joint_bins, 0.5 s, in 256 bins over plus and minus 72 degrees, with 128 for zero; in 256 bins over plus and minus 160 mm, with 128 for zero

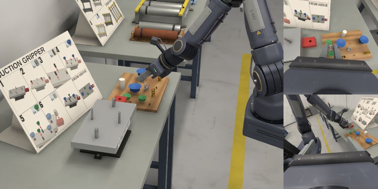R joints 18 18 4 102 48 89 68, 394 -135 320, -13 95 -27, 98 8 -20, 110. L joints -43 44 -62 122 147 23 44, 540 261 134, 74 10 -66, 13 -99 0, 18. Torso joints 524. Camera -351 1575 951, 49 -72 -49, -82 -57 1

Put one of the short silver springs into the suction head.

128 128 128 128 128 128 128 255 144 114 126 117 119 111 134 24 128
